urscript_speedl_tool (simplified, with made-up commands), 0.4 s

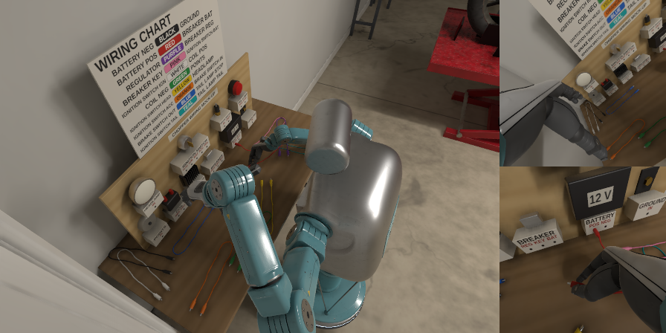R -61 1063 865, -47 69 -55, -43 37 82, 1, tips 16 35 125, 16 56 126, 7 45 63. L -147 644 381, 0 100 0, 87 0 -49, 96, tips 15 12 123, 21 -106 124, 4 -106 125. Base. Camera 1927, -5 78 62, 100 6 0

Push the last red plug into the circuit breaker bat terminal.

right: speedl(in_tool([0.057, 0.015, 0.024, 0.09, 0.11, 0.54]), a=5)
right: rq_move(255)
right: set_thumb([0.000, 0.000, 0.000])
right: set_index([0.000, 0.000, 0.000])
right: set_middle([0.000, 0.000, 0.000])
left: speedl(in_tool([0.000, 0.000, 0.000, 0.00, 0.00, 0.00]), a=5)
left: rq_move(0)
left: set_thumb([0.000, 0.000, 0.000])
left: set_index([0.000, 0.000, 0.000])
left: set_middle([0.000, 0.000, 0.000])
set_base([0.000, 0.000, 0.000])
